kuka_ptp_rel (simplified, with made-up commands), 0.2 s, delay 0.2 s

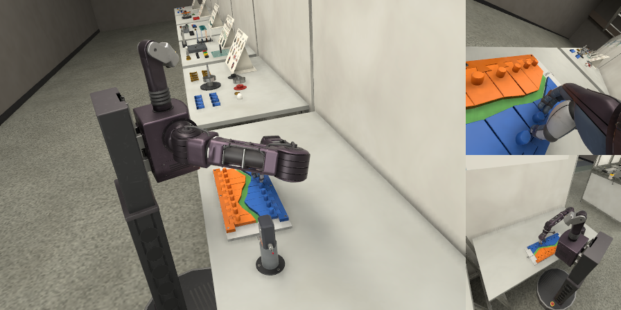R joints 83 51 -106 129 84 -41 -13, 336 -47 32, -4 0 -100, 3 100 0, 29, tips 13 18 105, 20 61 105, 6 59 105, -8 34 54, -18 33 49. Torso joints 610. Base. Camera -139 -1113 773, 30 83 -47, 91 -40 -13

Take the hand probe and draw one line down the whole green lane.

PTP_REL {A1 2.02, A2 0.63, A3 1.77, A4 0.76, A5 3.16, A6 -1.80, A7 -0.16}
GRIP(31.8)
SET_middle({middle_x 0.0, middle_y -11.8, middle_z -1.1})
SET_little({little_x 0.8, little_y -0.1, little_z 1.4})
